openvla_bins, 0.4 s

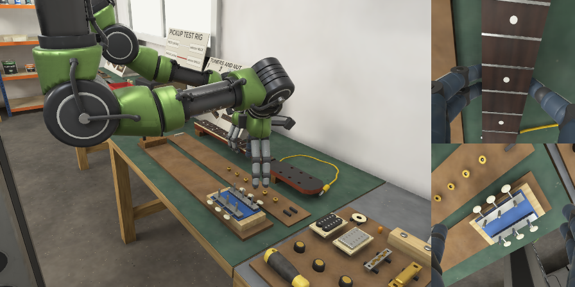R 96 55 757, -2 91 42, 8 42 -90, 126, tips 0 -75 146, 12 74 147, -12 74 147. L 95 10 1095, -2 91 42, 82 -23 53, 42, tips 0 32 145, 12 -27 147, -12 -27 147. Base. Camera 505, 2 -91 -42

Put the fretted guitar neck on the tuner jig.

128 128 128 128 128 128 255 128 128 128 128 128 128 128 128 128 128 121 125 128 128 128 50 128 114 121 128 139 124 128 139 123 128 128 128
